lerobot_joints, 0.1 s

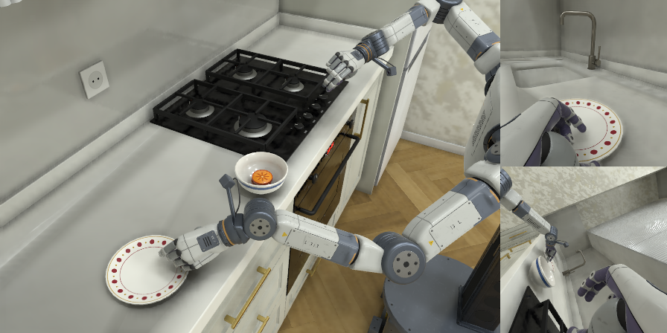R joints 118 43 -116 111 -131 -5 -151, 556 14 162, 54 52 -65, -6 80 59, 43, tips 15 18 125, 23 76 125, 7 76 125, -10 40 66, -21 39 60. L joints 46 45 -5 62 17 -49 65, 726 642 25, 69 -7 -72, -34 -91 -25, 28, tips 15 -17 125, 15 -76 126, 6 -44 74, -10 -40 66, -21 -39 59. Torso joints 601. Base. Camera 317 1096 758, 33 -69 -64, -91 -42 -1
{"right_j1.pos": 118.4, "right_j2.pos": 42.9, "right_j3.pos": -116.0, "right_j4.pos": 111.3, "right_j5.pos": -130.6, "right_j6.pos": -5.1, "right_j7.pos": -151.4, "right_grip.pos": 45, "right_thumb_x.pos": 14.6, "right_thumb_y.pos": 17.8, "right_thumb_z.pos": 124.7, "right_index_x.pos": 23.2, "right_index_y.pos": 76.3, "right_index_z.pos": 125.2, "right_middle_x.pos": 6.6, "right_middle_y.pos": 76.1, "right_middle_z.pos": 125.1, "right_ring_x.pos": -9.9, "right_ring_y.pos": 40.3, "right_ring_z.pos": 66.0, "right_little_x.pos": -21.5, "right_little_y.pos": 38.8, "right_little_z.pos": 59.8, "left_j1.pos": 46.4, "left_j2.pos": 44.8, "left_j3.pos": -5.1, "left_j4.pos": 61.5, "left_j5.pos": 17.4, "left_j6.pos": -48.6, "left_j7.pos": 65.2, "left_grip.pos": 29, "left_thumb_x.pos": 15.0, "left_thumb_y.pos": -16.8, "left_thumb_z.pos": 124.5, "left_index_x.pos": 15.3, "left_index_y.pos": -76.1, "left_index_z.pos": 125.6, "left_middle_x.pos": 6.4, "left_middle_y.pos": -43.5, "left_middle_z.pos": 74.0, "left_ring_x.pos": -9.9, "left_ring_y.pos": -40.3, "left_ring_z.pos": 66.3, "left_little_x.pos": -21.3, "left_little_y.pos": -38.5, "left_little_z.pos": 59.4, "t1.pos": 601.3, "forward.pos": 0.0, "left.pos": 0.0, "turn_left.pos": 0.0}

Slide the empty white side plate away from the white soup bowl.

{"right_j1.pos": 120.3, "right_j2.pos": 44.6, "right_j3.pos": -118.2, "right_j4.pos": 112.6, "right_j5.pos": -131.1, "right_j6.pos": -6.2, "right_j7.pos": -150.8, "right_grip.pos": 45, "right_thumb_x.pos": 14.7, "right_thumb_y.pos": 17.9, "right_thumb_z.pos": 124.7, "right_index_x.pos": 23.2, "right_index_y.pos": 76.3, "right_index_z.pos": 125.2, "right_middle_x.pos": 6.5, "right_middle_y.pos": 75.8, "right_middle_z.pos": 124.3, "right_ring_x.pos": -10.0, "right_ring_y.pos": 40.1, "right_ring_z.pos": 65.6, "right_little_x.pos": -21.3, "right_little_y.pos": 38.7, "right_little_z.pos": 59.8, "left_j1.pos": 53.0, "left_j2.pos": 44.4, "left_j3.pos": -6.6, "left_j4.pos": 50.2, "left_j5.pos": 19.8, "left_j6.pos": -43.1, "left_j7.pos": 59.1, "left_grip.pos": 28, "left_thumb_x.pos": 15.0, "left_thumb_y.pos": -18.5, "left_thumb_z.pos": 124.5, "left_index_x.pos": 15.2, "left_index_y.pos": -76.8, "left_index_z.pos": 125.5, "left_middle_x.pos": 5.6, "left_middle_y.pos": -43.5, "left_middle_z.pos": 74.2, "left_ring_x.pos": -9.8, "left_ring_y.pos": -40.4, "left_ring_z.pos": 66.8, "left_little_x.pos": -21.0, "left_little_y.pos": -38.4, "left_little_z.pos": 59.3, "t1.pos": 601.3, "forward.pos": 0.1, "left.pos": 0.0, "turn_left.pos": 0.0}
